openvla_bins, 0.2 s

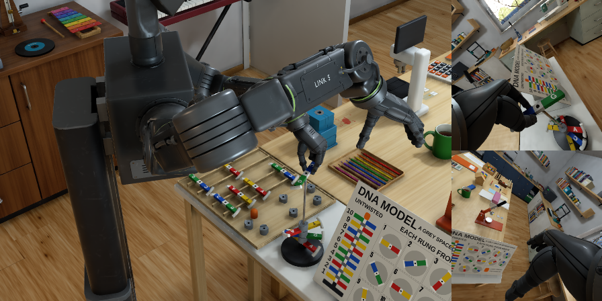R 295 -19 1139, 3 81 58, 98 -13 13, 81, tips 13 -10 103, 18 89 104, 3 89 105, -11 90 102, -24 88 86. L 218 49 1610, -2 86 51, -85 -28 45, 4, tips 13 -26 104, 13 -48 106, 5 -38 52, -8 -35 47, -18 -35 43. Base. Camera 1266, -4 -81 -58

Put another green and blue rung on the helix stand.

128 128 128 128 128 128 255 128 128 128 128 128 128 128 128 128 128 128 128 128 128 128 128 131 130 128 128 128 0 128 128 128 128 128 128 128 128 128 128 128 128 128 128 128 128 128 128
